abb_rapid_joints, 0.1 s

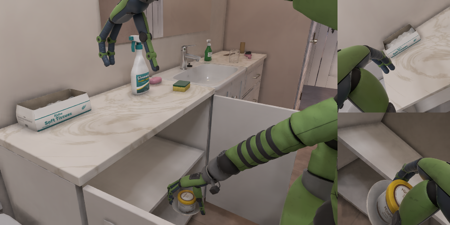R joints -92 75 -55 125 -34 -16 87, 478 100 554, 10 -2 -99, 98 18 9, 104, tips 15 -16 145, 23 102 144, 6 103 144. L joints -7 1 10 80 -28 69 13, 554 281 1094, 0 0 -100, -100 0 0, 118, tips 15 27 141, 23 -110 144, 6 -110 144. Torso joints 179. Camera 177 723 1206, 49 -79 -38, -85 -53 0
T_ROB_R: MoveAbsJ [-91.6,74.7,-55.2,125.3,-33.9,-16.1,87.2], vmax, fine, tool0;
T_ROB_R: g_MoveTo 103.8;
T_ROB_R: Set_thumb [14.8,-16.4,144.8];
T_ROB_R: Set_index [22.7,101.8,143.8];
T_ROB_R: Set_middle [5.6,103.1,144.5];
T_ROB_L: MoveAbsJ [-7.0,0.6,10.3,79.7,-28.2,68.9,13.5], vmax, fine, tool0;
T_ROB_L: g_MoveTo 118.1;
T_ROB_L: Set_thumb [15.1,27.5,140.9];
T_ROB_L: Set_index [23.2,-110.2,143.8];
T_ROB_L: Set_middle [6.1,-110.3,143.7];
Set_torso [179.5];

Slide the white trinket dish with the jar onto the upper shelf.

T_ROB_R: MoveAbsJ [-91.7,74.4,-55.3,125.3,-34.3,-15.9,87.4], vmax, fine, tool0;
T_ROB_R: g_MoveTo 89.0;
T_ROB_R: Set_thumb [16.1,-0.5,148.8];
T_ROB_R: Set_index [22.1,88.2,144.6];
T_ROB_R: Set_middle [5.2,95.1,144.5];
T_ROB_L: MoveAbsJ [-9.3,2.1,9.5,74.4,-28.6,73.0,12.8], vmax, fine, tool0;
Set_torso [155.3];
